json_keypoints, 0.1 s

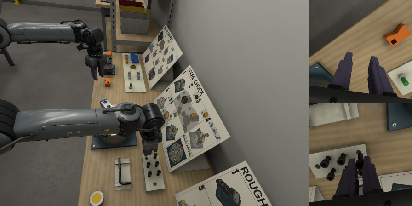R 503 -133 83, 6 0 -100, -4 100 0, 13. L 277 278 132, 0 0 -100, 67 74 0, 30. Base. Camera 404 -433 663, 20 68 -70, 98 -13 15
{"right": {"points": [495.6, -133.4, 203.2, 504.1, -149.6, 83.4, 502.7, -116.2, 83.4]}, "left": {"points": [276.8, 278.3, 252.2, 293.6, 296.3, 132.1, 260.0, 259.4, 132.3]}, "base": [0.0, 0.0, 0.000]}

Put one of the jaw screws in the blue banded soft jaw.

{"right": {"points": [478.5, -110.9, 232.2, 486.3, -120.7, 112.4, 486.2, -100.7, 112.4]}, "left": {"points": [276.5, 278.5, 252.2, 293.2, 296.6, 132.1, 259.6, 259.7, 132.3]}, "base": [0.0, 0.2, 0.000]}
